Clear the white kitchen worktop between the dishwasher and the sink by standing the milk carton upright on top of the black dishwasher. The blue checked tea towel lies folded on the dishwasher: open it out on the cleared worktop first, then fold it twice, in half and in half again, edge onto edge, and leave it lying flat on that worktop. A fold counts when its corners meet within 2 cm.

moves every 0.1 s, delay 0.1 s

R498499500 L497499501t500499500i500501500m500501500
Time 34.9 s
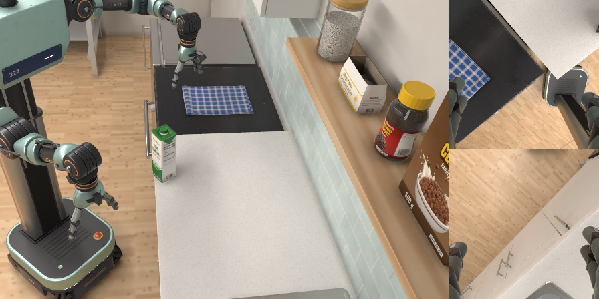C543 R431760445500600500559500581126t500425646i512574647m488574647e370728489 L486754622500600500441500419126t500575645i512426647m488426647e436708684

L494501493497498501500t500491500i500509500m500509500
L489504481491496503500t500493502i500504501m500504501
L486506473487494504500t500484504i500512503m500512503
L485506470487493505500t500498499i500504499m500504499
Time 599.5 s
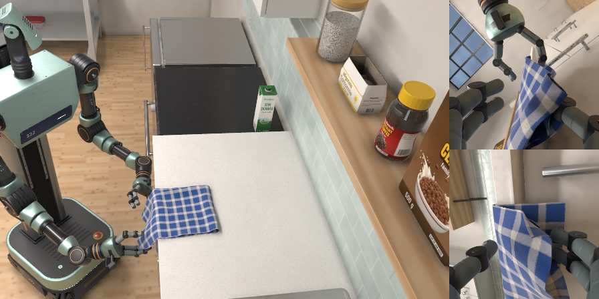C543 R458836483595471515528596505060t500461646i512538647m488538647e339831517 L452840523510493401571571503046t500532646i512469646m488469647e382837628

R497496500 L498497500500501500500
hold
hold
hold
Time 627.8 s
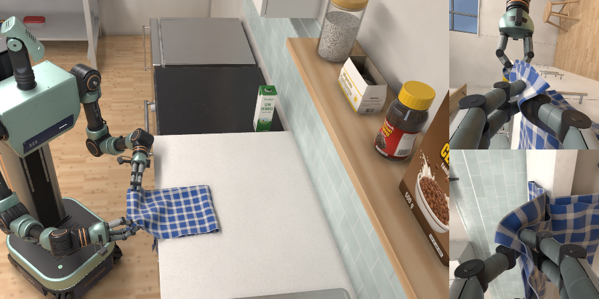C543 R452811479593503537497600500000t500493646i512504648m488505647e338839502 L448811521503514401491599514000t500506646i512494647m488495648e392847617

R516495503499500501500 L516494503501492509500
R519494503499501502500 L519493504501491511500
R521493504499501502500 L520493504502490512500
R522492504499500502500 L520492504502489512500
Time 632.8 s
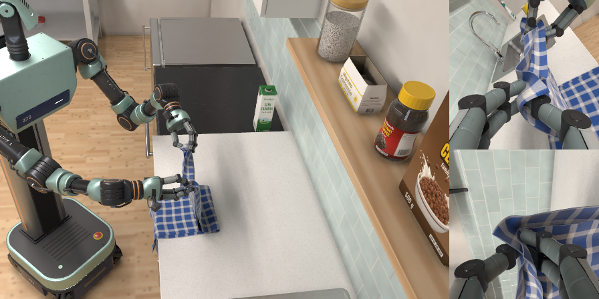C543 R496765486595513530488599496000t500493646i512504648m488505647e375782506 L495763528541534416424564489000t500506646i512494647m488495648e431801613

R512487504501503498500 L519487504498497504500
R512487504501503498500 L519487504498497504500
R511487503500503498500 L518487504498497503500
R511486503500503498500 L518487504499497503500
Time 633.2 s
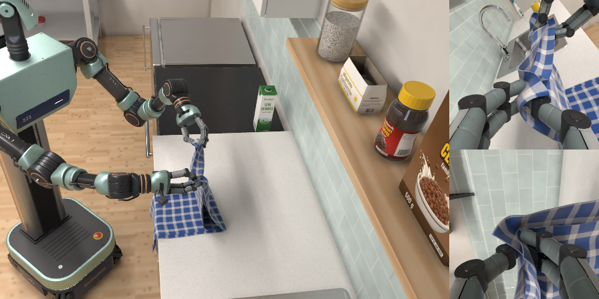C543 R503759488596510526490599498000t500493646i512504648m488505647e379778508 L504758530543534417421559484000t500506646i512494647m488495648e438796614

R511487503501503498500 L519486503499497503500
R510487503501503498500 L520486503498497503500
R509487503500503498500 L520487503498497503500
R508487504500503498500 L519488502498497502500
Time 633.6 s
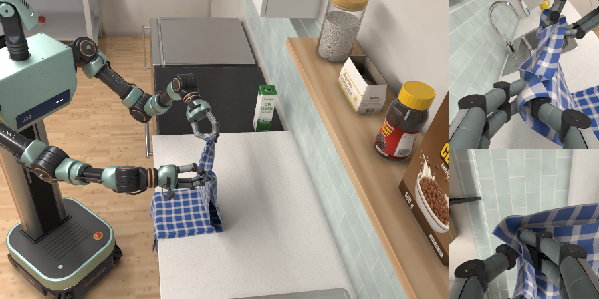C543 R508754489597507521493600499000t500493646i512504648m488505647e382772509 L513752531545534417419555479000t500506646i512494647m488495648e443789613

R507487503 L519488502499497502500
R507488503500503499500 L520487502499497502500
R507488503500503499500 L519487501499497502500
R506488503501503499500 L519488502499497502500
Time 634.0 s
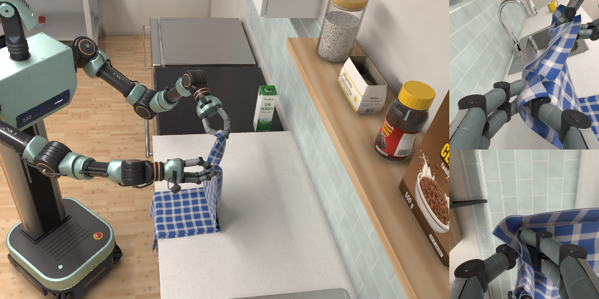C543 R513749491598505518495600499000t500493646i512504648m488505647e384768510 L523747531547534418418551475000t500506646i512494647m488495648e448783611

R505488502501503498500 L517489502498498502500
R503491502 L513491501499498502500
R501494501 L507494501
R499496499500501500500 L502497501500499500500
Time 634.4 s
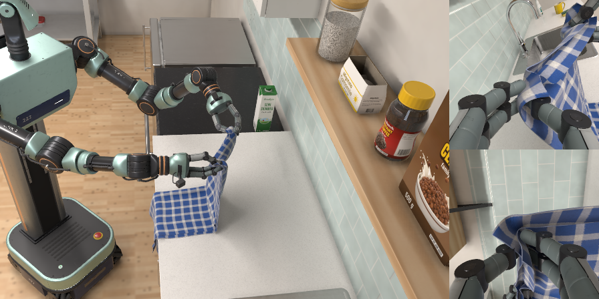C543 R517745492599504514496600500000t500493646i512504648m488505647e386763511 L531743532547534419417547471000t500506646i512494647m488495648e452776609

hold
hold
hold
hold
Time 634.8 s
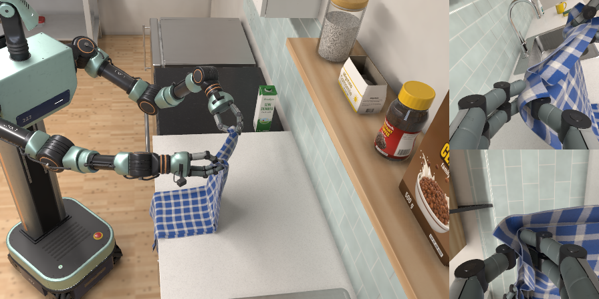C543 R518744492599504513496600500000t500493646i512504648m488505647e387762511 L532743532548534419417547471000t500506646i512494647m488495648e452775609

hold
hold
hold
R496500499 L498500501
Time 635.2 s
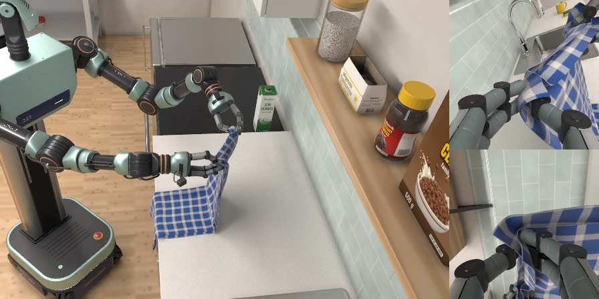C543 R518744492599504513496600500000t500493646i512504648m488505647e387762511 L532743532548534419417547471000t500506646i512494647m488495648e452775609

R496502499 L498502501
R496506499 L498506501
R496509499 L499509501
R496510499 L499511501
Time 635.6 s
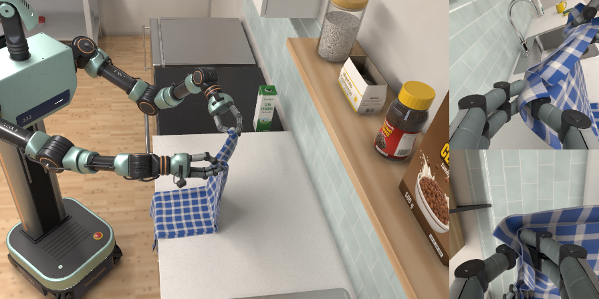C543 R517747492599504513496600500000t500493646i512504648m488505647e386763511 L532745532548534419417547471000t500506646i512494647m488495648e452776609

R496510499 L498511501
R496510498 L497510501
R495511498 L496511501
R494509497500499500500 L494509501
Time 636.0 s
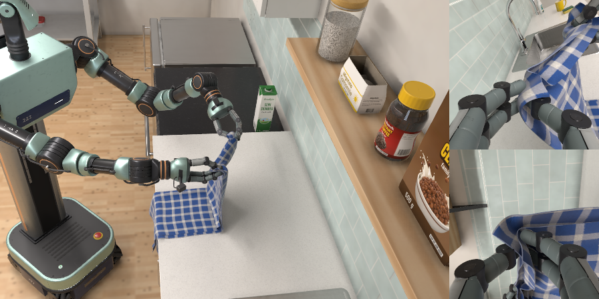C543 R517752492599504513496600500000t500493646i512504648m488505647e386765511 L532750532548534419417547471000t500506646i512494647m488495648e450779611

R494507497 L491508501
R493506497499498501500 L490507500
R492506497 L489507500500501500500
R492506496500498501500 L488507500
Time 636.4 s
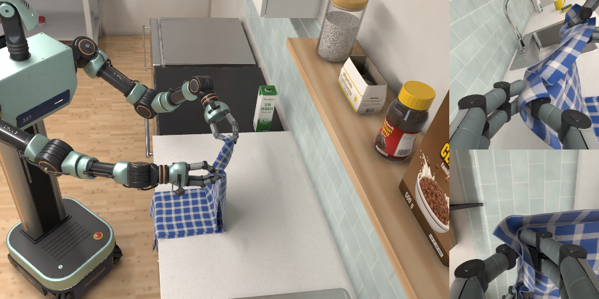C543 R516755492599505515495600499000t500493646i512504648m488505647e385767511 L529754532548534419417547471000t500506646i512494647m488495648e448783612

R492507496 L489506501
R492507497500498501500 L489506500
R492506497 L490505500
R494503497 L492504500
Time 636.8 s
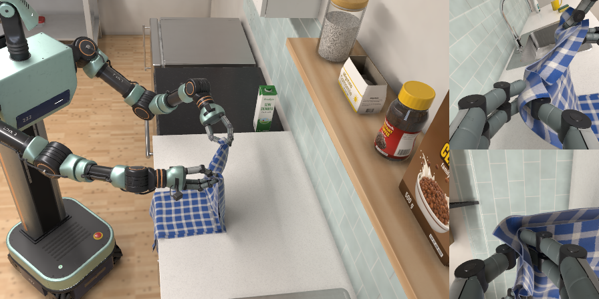C543 R514759491598506518494600499000t500493646i512504648m488505647e384769510 L525757531547534419416547471000t500506646i512494647m488495648e446786613

R495502498500499500500 L494502501
L496501501
L497500501
hold
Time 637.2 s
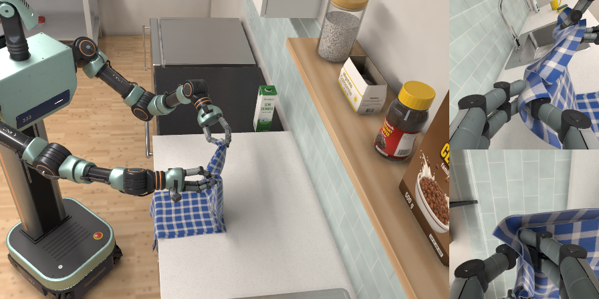C543 R513760490598506519494600499000t500493646i512504648m488505647e383770510 L523758531547534419416547471000t500506646i512494647m488495648e445788614

hold
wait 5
R496500499500500501500 L496500501500501499500
R495501499 L494501500
R494502498500499501500 L492502500
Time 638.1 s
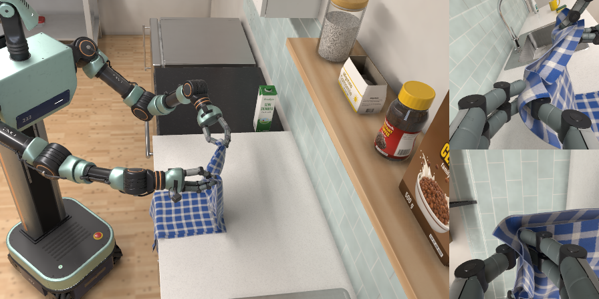C543 R513760490598507519493600499000t500493646i512504648m488505647e383770510 L523758531546534418416547472000t500506646i512494647m488495648e444788614

R492503497 L489503500501501499500
R492503497500498501500 L487504500
R492504497 L486504500501501499500
R492504497499499501500 L487504500501501499500
